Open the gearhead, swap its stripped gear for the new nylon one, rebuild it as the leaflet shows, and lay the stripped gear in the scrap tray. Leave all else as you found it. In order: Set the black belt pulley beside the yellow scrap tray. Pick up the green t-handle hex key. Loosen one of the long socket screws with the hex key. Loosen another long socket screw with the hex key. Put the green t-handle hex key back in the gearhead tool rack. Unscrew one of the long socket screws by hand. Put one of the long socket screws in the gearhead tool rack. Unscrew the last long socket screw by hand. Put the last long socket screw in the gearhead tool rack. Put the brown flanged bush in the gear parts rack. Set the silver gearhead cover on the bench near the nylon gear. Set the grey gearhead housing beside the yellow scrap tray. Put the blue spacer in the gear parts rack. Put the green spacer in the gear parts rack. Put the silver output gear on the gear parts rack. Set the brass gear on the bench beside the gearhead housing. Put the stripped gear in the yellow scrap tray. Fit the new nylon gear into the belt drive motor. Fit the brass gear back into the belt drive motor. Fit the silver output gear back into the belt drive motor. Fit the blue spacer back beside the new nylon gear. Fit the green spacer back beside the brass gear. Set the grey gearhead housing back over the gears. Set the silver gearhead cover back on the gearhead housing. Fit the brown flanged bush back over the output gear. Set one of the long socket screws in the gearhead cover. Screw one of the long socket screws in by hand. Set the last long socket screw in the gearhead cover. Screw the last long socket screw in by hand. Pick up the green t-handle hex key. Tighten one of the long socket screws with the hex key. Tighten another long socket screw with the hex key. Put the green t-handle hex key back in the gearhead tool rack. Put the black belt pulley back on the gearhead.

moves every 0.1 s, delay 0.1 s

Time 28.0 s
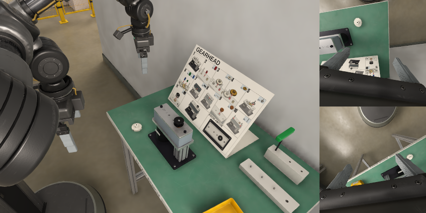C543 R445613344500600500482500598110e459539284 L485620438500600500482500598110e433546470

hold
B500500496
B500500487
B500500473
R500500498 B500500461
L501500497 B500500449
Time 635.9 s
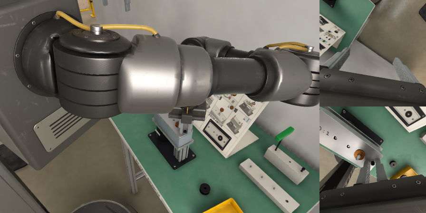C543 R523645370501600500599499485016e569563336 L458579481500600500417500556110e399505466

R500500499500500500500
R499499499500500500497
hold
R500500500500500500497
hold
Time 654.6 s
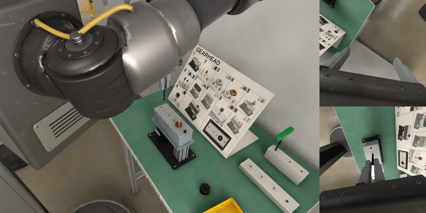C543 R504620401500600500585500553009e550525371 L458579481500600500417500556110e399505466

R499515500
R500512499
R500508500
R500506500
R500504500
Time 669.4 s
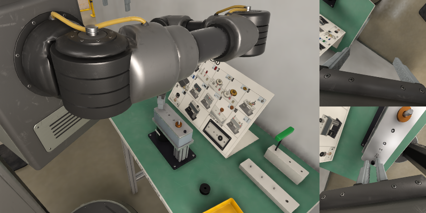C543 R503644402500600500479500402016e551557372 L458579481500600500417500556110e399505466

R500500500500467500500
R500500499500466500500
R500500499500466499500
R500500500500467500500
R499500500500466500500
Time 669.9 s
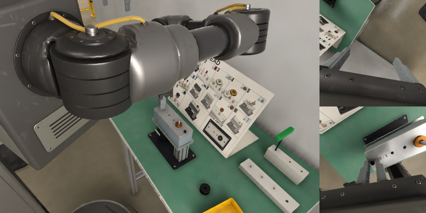C543 R503644402500600500536500407016e551557372 L458579481500600500417500556110e399505466

R500500500500466500500
R500499500500467500500
R500499500500467500500
R500500500500467500500
R500500499500467500500
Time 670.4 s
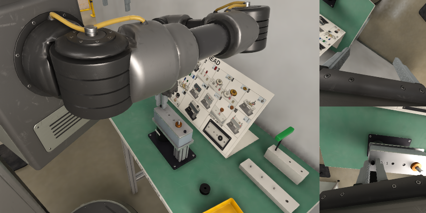C543 R503644402500600500582500442016e551555372 L458579481500600500417500556110e399505466

R500500499500467500500
R500500500500466500500
R499500500500466500500
R499500500500474500500
R500500500500486500500
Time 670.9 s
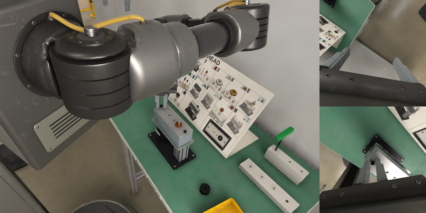C543 R503644402500600500600500496016e551554373 L458579481500600500417500556110e399505466

hold
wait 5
R500500500500500500497
R500500500500500500497
hold
R499500500500500500497
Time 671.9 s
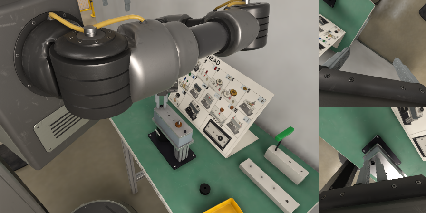C543 R503644402500600500600500503013e551554373 L458579481500600500417500556110e399505466

hold
R500500500500500500497
hold
hold
hold
hold
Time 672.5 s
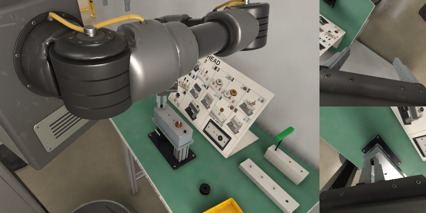C543 R503644402500600500600500503009e551554373 L458579481500600500417500556110e399505466

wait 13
R500499500500509500500
R500500500500525500500
R500500500500537500500
R500500500501542500500
R500500500501544500500
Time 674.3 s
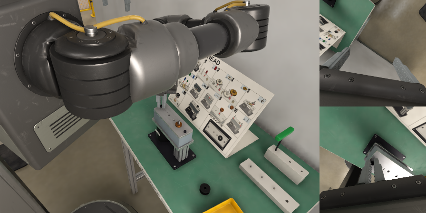C543 R503644402500600500597500475009e551555373 L458579481500600500417500556110e399505466

R500500500500543500500
R500500500500543500500
R500500500500543500500
R500499500500544500500
R500499500500544500500
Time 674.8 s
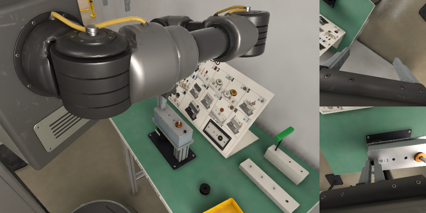C543 R503644402501600500554500416009e551558372 L458579481500600500417500556110e399505466

R500499500500544500500
R500499500501543500500
R500499500501543500500
R500499500500543500500
R500500500500543500500
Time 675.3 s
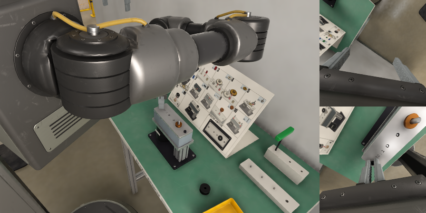C543 R503644402501600501482501402009e551561371 L458579481500600500417500556110e399505466

R500500500500543500500
R500500500500543500500
R500500500500543500500
R500500500501544500500
R499500500501543500500
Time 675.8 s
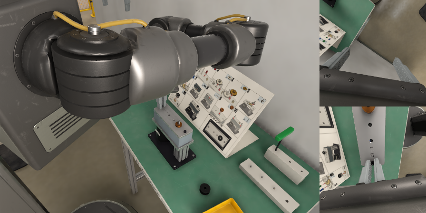C543 R503644402501600500420500440009e551563371 L458579481500600500417500556110e399505466

R499499500500543500500
R500499500500534500500
R500499500500519500500
hold
hold
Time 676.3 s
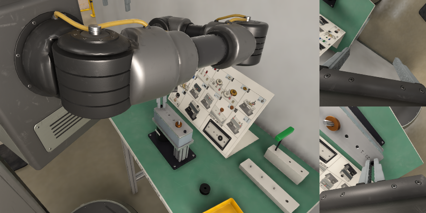C543 R503644402501600500400501496009e551563371 L458579481500600500417500556110e399505466

hold
R500500500500500500508
hold
hold
hold
hold
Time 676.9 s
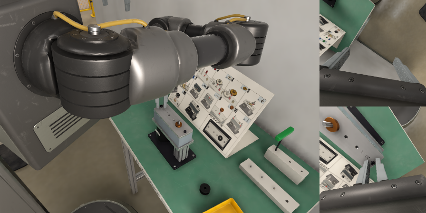C543 R503644402501600500400501497017e551563371 L458579481500600500417500556110e399505466

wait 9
R500500500500493500500
R500500500500481500500
R500500500500471500500
R500500500500467500500
R500500500500466500500
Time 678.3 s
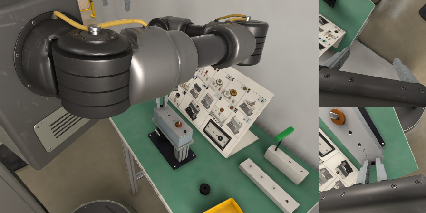C543 R503644402501600500403501476017e551562371 L458579481500600500417500556110e399505466

R500499499500466500500
R500499499500467500500
R500500500500467500500
R500500500500467500500
R500500501500466500500
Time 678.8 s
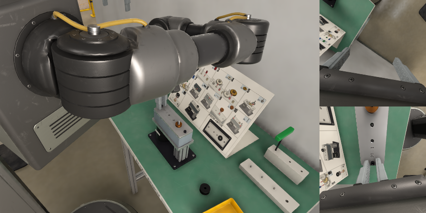C543 R503644402501600500432501426017e551562371 L458579481500600500417500556110e399505466

R500500501500466500500
R500500500500467500500
R500499500500467500500
R500499500500467500500
R500500500500466500500
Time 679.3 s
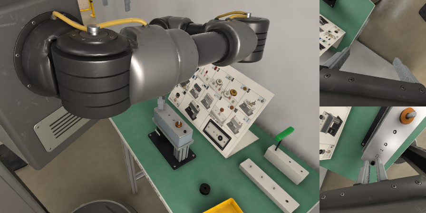C543 R503644402500600500484500401017e551561371 L458579481500600500417500556110e399505466

R499500500500466500500
R499500500500467500500
R499500499500467500500
R500500499500466500500
R500500500500466500500
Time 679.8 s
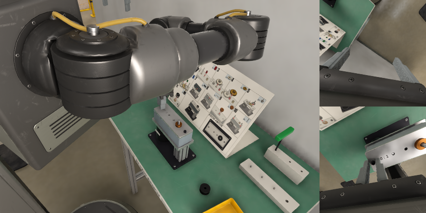C543 R503644402500600500541500409017e551560371 L458579481500600500417500556110e399505466

R500500500500466500500
R500500500500467500500
R501500500500467500500
R501500500500467500500
R500499500500467500500
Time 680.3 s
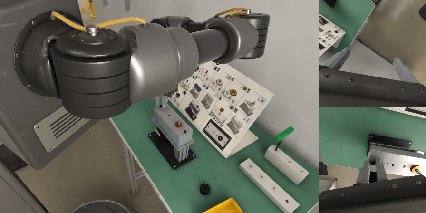C543 R503644402500600500585500447017e551559371 L458579481500600500417500556110e399505466

R500499499500467500500
R500500499501467500500
R500500500500473500500
R499500500500486500500
hold
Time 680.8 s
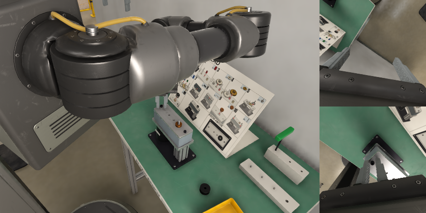C543 R503644402500600501600500499017e552558371 L458579481500600500417500556110e399505466

hold
R500500500500500500500
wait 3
R500500500500500500497
R500500500500500500497
R500500500500500500497
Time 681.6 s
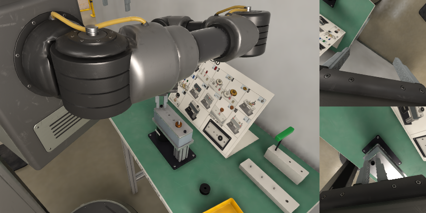C543 R503644402500600500600500503013e551558372 L458579481500600500417500556110e399505466

hold
R500500500500500500497
hold
hold
hold
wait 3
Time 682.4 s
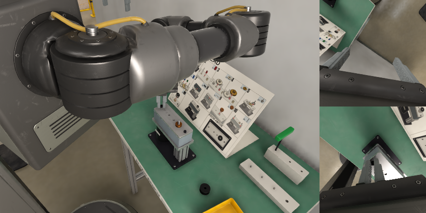C543 R503644402500600500600500503009e551558372 L458579481500600500417500556110e399505466

hold
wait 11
R500500500500509500500
R500500500500525500500
R500500500500538500500
R500500500500543500500
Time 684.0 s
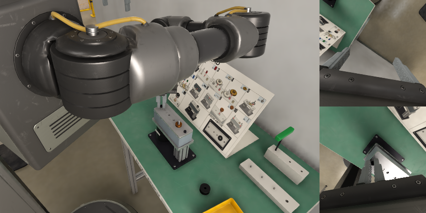C543 R503644402500600500598500482009e551558371 L458579481500600500417500556110e399505466

R500500500500543500500
R500500500500543500500
R500500500501543500500
R500500500501544500500
R500500499500543500500
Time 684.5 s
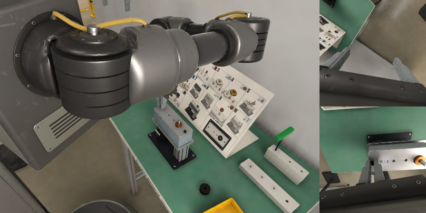C543 R503644402500600501560501420009e552561371 L458579481500600500417500556110e399505466

R500500499500543500500
R500500499500543500500
R500500500500544500500
R500500500500544500500
R500500500500543500500
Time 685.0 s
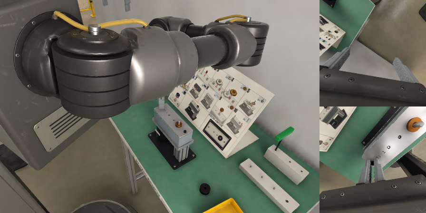C543 R503644402501600501489501401009e551563370 L458579481500600500417500556110e399505466

R500500500500543500500
R500500500500543500500
R500500500500543500500
R500500500501544500500
R500500500501543500500
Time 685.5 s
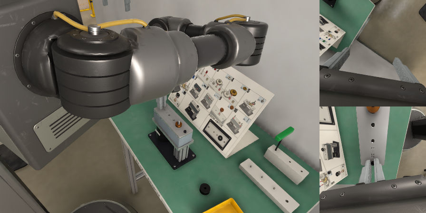C543 R503644402501600500424501434009e551563371 L458579481500600500417500556110e399505466

R500500500500544500500
R500500500500544501500
R500500500500534500500
R500500500500518500500
hold
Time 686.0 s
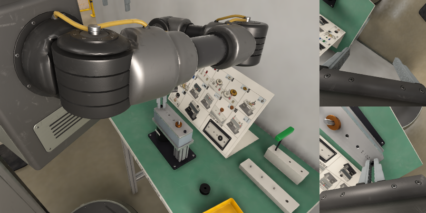C543 R503644402501600500400501495009e551563371 L458579481500600500417500556110e399505466

hold
hold
R500500500500500500507
hold
hold
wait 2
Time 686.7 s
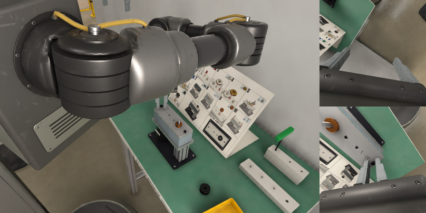C543 R503644402501600499400501498016e551563371 L458579481500600500417500556110e399505466

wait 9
R500500500500493500500
R500500500500481500500
R500500500500471500500
R500500500500467500500
R500500500500466500500
